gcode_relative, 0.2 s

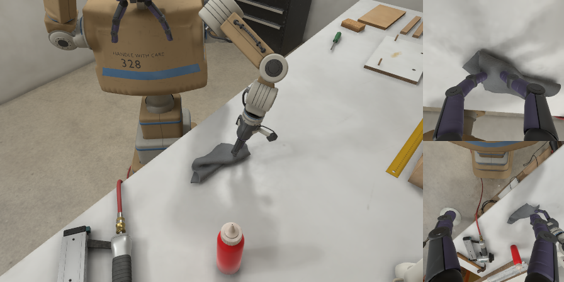R 283 25 1204, 0 0 -100, 0 100 0, 126, tips 0 -74 146, 0 74 147. L 426 287 888, -12 -17 -98, 84 -55 0, 21, tips 0 19 146, 0 -18 147. Camera 1035 155 1569, -69 5 -72, 8 100 0

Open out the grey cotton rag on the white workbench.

T2 G91 G1 X-1.1 Y-0.9 Z1.5 A0.0 B0.0 C0.0 S20.8
